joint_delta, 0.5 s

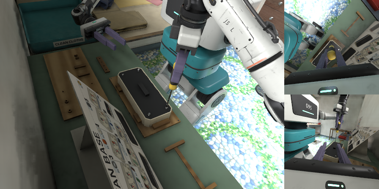R joints 73 69 -93 103 -8 69 74, 352 -124 144, -25 97 -7, 97 25 0, 44. L joints 98 45 -60 122 115 -116 -142, 322 187 213, 0 1 -100, 72 69 1, 29. Torso joints 275. Base. Camera 672 467 583, -42 -52 -74, -83 55 9

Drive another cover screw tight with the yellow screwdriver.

R500500500500500500500499 L509499492489504499522472 B500500500
